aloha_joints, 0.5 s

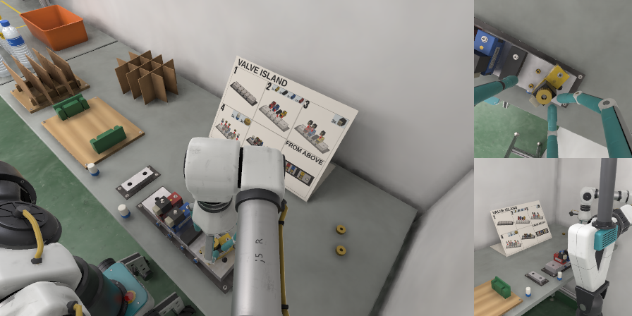R joints 48 98 -36 132 -81 92 -50, 302 -348 108, 0 0 -100, -5 -100 0, 49, tips 0 -69 200, 10 8 200, -11 5 200. Torso joints 302. Base. Camera 134 -532 696, 51 42 -75, 65 -76 2
[0.835, 1.705, -0.620, 2.305, -1.405, 1.612, -0.864, 0.28, 0.000, -0.069, 0.200, 0.010, 0.008, 0.200, -0.011, 0.005, 0.200, 0.302, 0.000, 0.000, 0.000]

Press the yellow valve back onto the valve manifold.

[0.832, 1.693, -0.611, 2.298, -1.407, 1.622, -0.792, 0.51, 0.000, -0.051, 0.200, 0.044, 0.026, 0.199, -0.044, 0.025, 0.199, 0.302, 0.000, 0.000, 0.000]
